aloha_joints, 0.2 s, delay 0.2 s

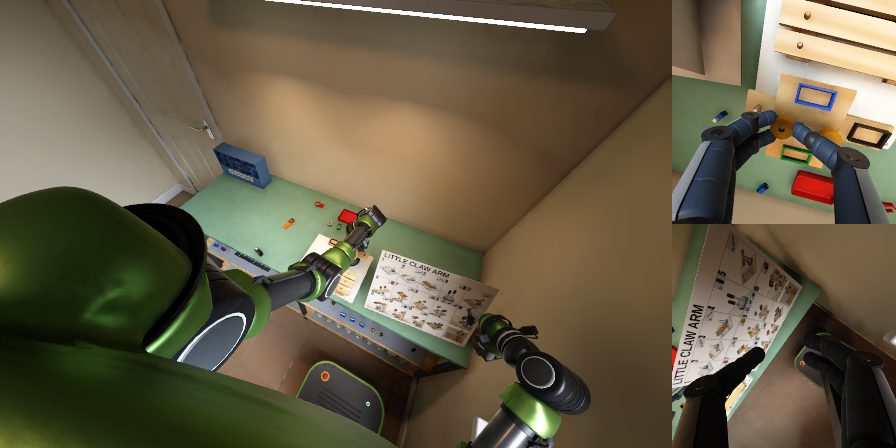R joints 17 -20 142 35 -83 129, 400 -242 1151, 26 -1 -97, -75 -63 -19, 41, tips 0 -30 145, 12 28 147, -12 29 147. L joints -7 30 51 -33 -91 -73, 627 203 944, 1 -11 -99, -14 98 -11, 14, tips 0 16 144, 12 -16 147, -12 -15 146. Torso joints 826. Base. Camera 100 34 1824, 54 28 -79, 46 -89 0
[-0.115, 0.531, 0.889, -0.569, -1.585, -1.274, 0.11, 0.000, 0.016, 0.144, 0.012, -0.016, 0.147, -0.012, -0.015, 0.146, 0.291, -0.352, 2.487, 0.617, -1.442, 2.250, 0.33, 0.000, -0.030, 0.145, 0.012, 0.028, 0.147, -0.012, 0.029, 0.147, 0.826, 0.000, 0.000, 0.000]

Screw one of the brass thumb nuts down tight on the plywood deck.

[-0.106, 0.400, 1.099, -0.520, -1.183, -2.055, 0.00, 0.000, 0.001, 0.138, 0.012, -0.002, 0.141, -0.012, -0.005, 0.142, 0.292, -0.352, 2.486, 0.617, -1.442, 2.250, 0.33, 0.000, -0.029, 0.145, 0.012, 0.029, 0.147, -0.012, 0.029, 0.147, 0.826, 0.000, 0.000, 0.000]
